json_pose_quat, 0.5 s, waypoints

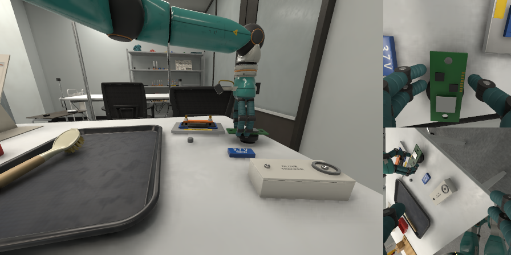R 436 -257 960, 23 60 -77, -27 -72 -64, 109, tips 0 -64 145, 12 63 146, -12 62 147. L 609 55 791, 0 0 -100, 95 32 0, 53, tips 0 36 145, 12 -35 146, -12 -34 146. Base. Head 22 17. Camera 177 36 918, 88 36 -29, 38 -92 0
{"right": {"position": [0.436, -0.257, 0.960], "rotation": [0.336, -0.924, 0.169, -0.061], "gripper": 0.109, "thumb": [0.000, -0.064, 0.145], "index": [0.012, 0.063, 0.146], "middle": [-0.012, 0.062, 0.147]}, "left": {"position": [0.609, 0.055, 0.791], "rotation": [0.001, -0.581, -0.814, 0.001], "gripper": 0.053, "thumb": [0.000, 0.036, 0.145], "index": [0.012, -0.035, 0.146], "middle": [-0.012, -0.034, 0.146]}, "base": [0.000, 0.000, 0.000], "head": [0.391, 0.299]}

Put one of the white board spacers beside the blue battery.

{"right": {"gripper": 0.110, "index": [0.012, 0.063, 0.147]}, "left": {"position": [0.612, 0.058, 0.806], "gripper": 0.056, "index": [0.012, -0.036, 0.146], "middle": [-0.012, -0.036, 0.146]}, "head": [0.393, 0.297]}
